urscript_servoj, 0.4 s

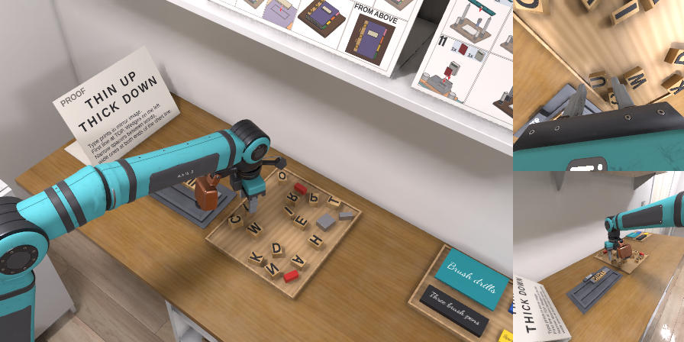R joints 21 13 91 0 76 -167, 736 -254 54, 0 0 -100, -55 -84 0, 46. Base. Camera 13 -717 1137, 57 34 -75, 52 -85 1
servoj([0.3604, 0.2235, 1.5899, 0.0016, 1.3280, -2.9219])
rq_move(148)
set_base([0.000, 0.000, 0.0000])

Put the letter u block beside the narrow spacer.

servoj([0.3604, 0.2300, 1.6239, 0.0025, 1.2849, -2.9234])
set_base([0.000, 0.000, -0.0002])
